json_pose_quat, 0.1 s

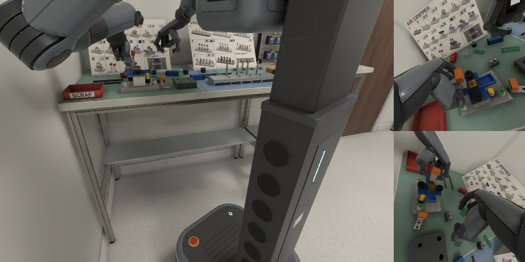R 511 -28 987, 1 1 -100, 89 46 1, 21, tips 17 21 108, 26 72 109, 6 44 75, -13 40 67. L 537 145 947, -6 -13 -99, -96 27 2, 5, tips 17 -30 107, 25 -59 109, 6 -45 63, -14 -43 56. Base. Camera -278 454 1104, 68 -55 -48, -63 -78 1
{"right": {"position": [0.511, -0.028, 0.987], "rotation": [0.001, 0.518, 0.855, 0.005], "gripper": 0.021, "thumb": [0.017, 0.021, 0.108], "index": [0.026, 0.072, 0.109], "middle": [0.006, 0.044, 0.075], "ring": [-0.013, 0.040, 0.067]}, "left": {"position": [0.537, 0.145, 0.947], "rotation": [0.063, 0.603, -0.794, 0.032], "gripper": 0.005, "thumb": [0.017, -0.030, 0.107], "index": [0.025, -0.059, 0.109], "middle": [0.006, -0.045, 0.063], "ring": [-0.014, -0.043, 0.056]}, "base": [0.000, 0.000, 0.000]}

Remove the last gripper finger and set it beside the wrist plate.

{"right": {"gripper": 0.020}, "left": {"position": [0.537, 0.146, 0.951], "gripper": 0.000, "thumb": [0.018, -0.036, 0.105], "index": [0.025, -0.053, 0.106]}}
